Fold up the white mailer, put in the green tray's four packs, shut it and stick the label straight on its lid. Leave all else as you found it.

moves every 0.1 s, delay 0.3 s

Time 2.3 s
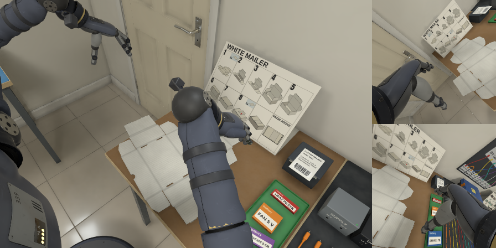C548 R524627344500600500589500547096t515488623i521606624m504606625r487607622l472604602e516606257 L440610420500600500411500453096t515512623i521394624m504394625r487393622l472396602e345596410

R500478499e500478500 L500478499e500479500
R500481500e500480499 L500482500e500482501
R500487500e500484499 L500487500e501489502
R500493500e500491499 L500492500e501494502
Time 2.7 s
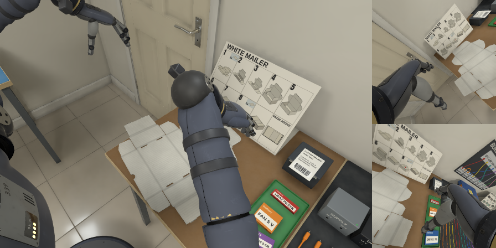C548 R524617344500600500588500547096t515488623i521606624m504606625r487607622l472604602e516595257 L440599420500600500411500454096t515512623i521394624m504394625r487393622l472396602e346585411

hold
hold
hold
hold
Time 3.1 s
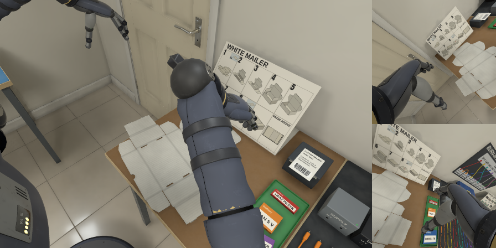C548 R524613344500600500589500547096t515488623i521606624m504606625r487607622l472604602e516591257 L440596420500600500411500453096t515512623i521394624m504394625r487393622l472396602e346582411

hold
B500500501
B500500506
B500500514
B500500523
R498499501 L498500501 B500500530
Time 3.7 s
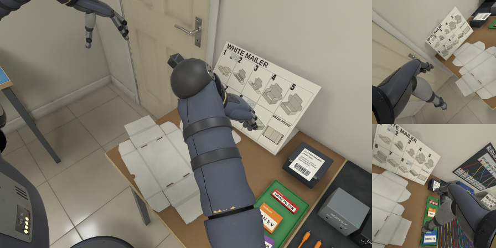C548 R524613344500600500588500547096t515488623i521606624m504606625r487607622l472604602e516591257 L440596420500600500412500453096t515512623i521394624m504394625r487393622l472396602e346582411

B500500537
B500500544
R500500501 B500500551
B500500557
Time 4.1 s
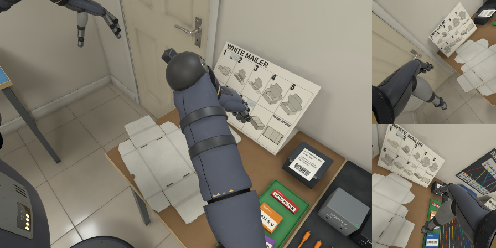C548 R519613354500600500585500553096t515488623i521606624m504606625r487607622l472604602e517591268 L430596423500600500415500447096t515512623i521394624m504394625r487393622l472396602e334582406

B500500563
L498500500 B500500568
R499499500 B500500573
B500500577
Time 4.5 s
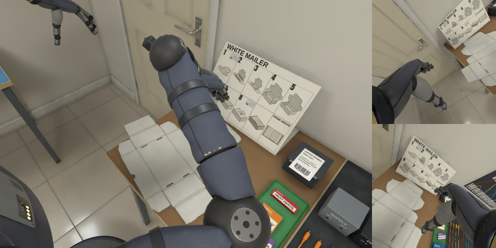C548 R506613373500600500576500565096t515488623i521606624m504606625r487607622l472604602e518591289 L407596427500600500424500435096t515512623i521394624m504394625r487393622l472396602e315582395

B500500580
B500500582
B500500584
B500500585
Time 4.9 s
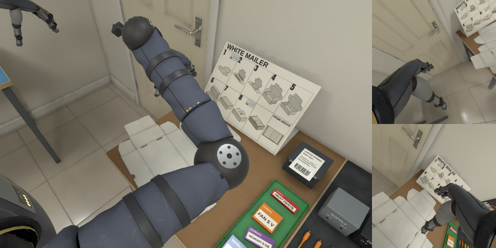C548 R487613392500600500562500579096t515488623i521606624m504606625r487607622l472604602e515591309 L379596427500600500438500422096t515512623i521394624m504394625r487393622l472396602e297583381

R499500500 B500500586
L500499499 B500500586
B500500585
B500500583
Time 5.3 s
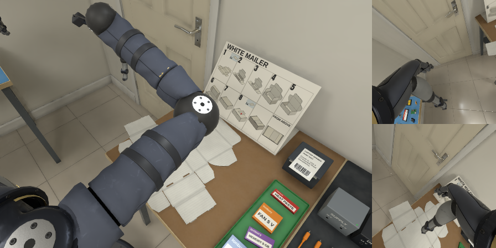C548 R452613414500600500538500593096t515488623i521606624m504606625r487607622l472604602e500591345 L339596418500600500462500408096t515512623i521394624m504394625r487393622l472396602e271583346

B500500580
R501499499 B500500577
B500500573
B500500568
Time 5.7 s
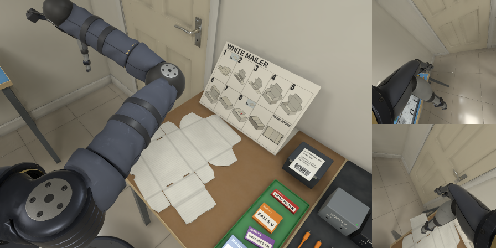C548 R422613423500600500517500599096t515488623i521606624m504606625r487607622l472604602e486591364 L310596402500600500483500401096t515512623i521394624m504394625r487393622l472396602e261583322

R501500500 B500500563
B500500557
B500500551
L501500501 B500500544
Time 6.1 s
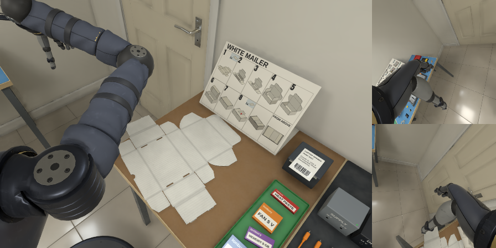C548 R387613426500600500493500600096t515488623i521606624m504606625r487607622l472604602e461591385 L284596379500600500507500400096t515512623i521394624m504394625r487393622l472396602e255583286

R502500500 B500500537
B500500530
B500500523
L501499501 B500500515
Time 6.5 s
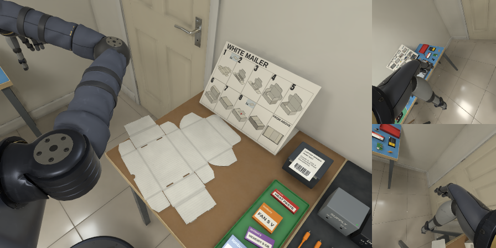C548 R368613424500600500480500598096t515488623i521606624m504606625r487607622l472604602e450591392 L272596364500600500520500402096t515512623i521394624m504394625r487393622l472396602e255583271

R502500500 L502500501
L502500501 B506500501
B519500499
B535500500
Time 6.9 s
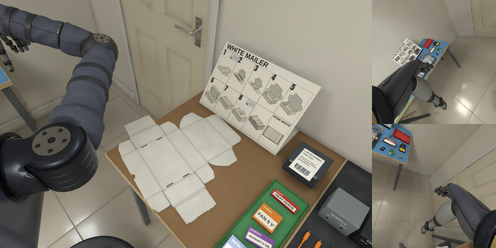C548 R358613422500600500473500596096t515488623i521606624m504606625r487607622l472604602e442591395 L266596355500600500527500404096t515512623i521394624m504394625r487393622l472396602e256582261

B548500500
R497504507 L497503507 B555500500
B557500499
B553500499
